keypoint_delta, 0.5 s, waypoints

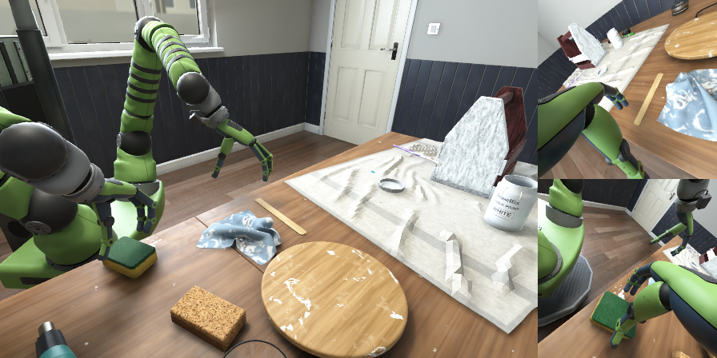R -287 379 465, -1 100 -3, 43 3 90, 81, tips 15 -6 144, 23 89 143, 6 91 143. L -76 358 717, 0 100 0, -100 0 4, 118, tips 15 27 141, 23 -110 144, 6 -110 144. Camera 440, 0 46 89, 100 -1 0

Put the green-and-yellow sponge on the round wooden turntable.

R500534500503501505496500497t500500499i500498501m500497500 L500500500500501500500501500
